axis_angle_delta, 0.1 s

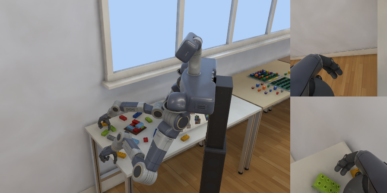R 671 -255 833, 0 0 -100, 97 -23 0, 52, tips 15 13 124, 24 80 125, 6 80 125, -10 40 66, -21 39 60. L 493 94 848, 0 0 -100, -100 6 0, 52, tips 15 -14 125, 24 -80 125, 7 -80 126, -10 -40 66, -21 -39 59. Base. Camera -44 1219 1917, 23 -86 -46, -97 -26 -1

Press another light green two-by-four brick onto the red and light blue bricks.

right position: 0.1 0.1 0.0; rotation: 0.59 0.10 0.80 0.5; gripper: 5.3; thumb: -0.1 -0.1 0.0; index: 0.0 0.0 0.0; ring: 0.0 0.0 0.0; little: 0.0 0.0 0.0
left position: 0.0 0.0 0.0; gripper: 5.2; thumb: 0.0 0.0 0.0; index: 0.0 0.0 0.0; ring: 0.0 0.0 0.0; little: 0.0 0.0 0.0
base: 0.0 0.0 0.0
